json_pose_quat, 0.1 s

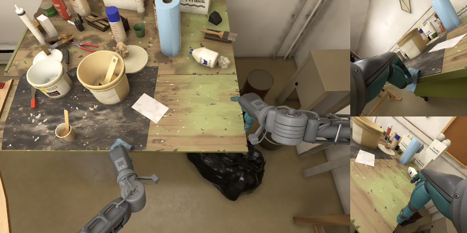R 545 -44 938, 21 5 -98, 95 21 21, 72, tips 15 -13 123, 15 106 124, 6 43 74, -10 40 66. L 509 400 812, 51 21 -83, -77 -31 -55, 0, tips 15 -43 122, 16 -56 124, 6 -44 68, -10 -41 61. Base. Camera 233 201 1587, 46 -3 -89, -13 -99 -4
{"right": {"position": [0.545, -0.044, 0.938], "rotation": [0.065, 0.622, 0.776, 0.084], "gripper": 0.072, "thumb": [0.015, -0.013, 0.123], "index": [0.015, 0.106, 0.124], "middle": [0.006, 0.043, 0.074], "ring": [-0.010, 0.040, 0.066]}, "left": {"position": [0.509, 0.400, 0.812], "rotation": [0.242, -0.793, 0.537, -0.158], "gripper": 0.000, "thumb": [0.015, -0.043, 0.122], "index": [0.016, -0.056, 0.124], "middle": [0.006, -0.044, 0.068], "ring": [-0.010, -0.041, 0.061]}, "base": [0.000, 0.000, 0.000]}

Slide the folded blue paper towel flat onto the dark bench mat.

{"right": {"ring": [-0.010, 0.040, 0.065]}, "left": {"position": [0.509, 0.399, 0.804], "rotation": [0.283, -0.779, 0.527, -0.187], "thumb": [0.015, -0.038, 0.123], "index": [0.015, -0.059, 0.125], "middle": [0.006, -0.043, 0.071], "ring": [-0.010, -0.041, 0.063]}}
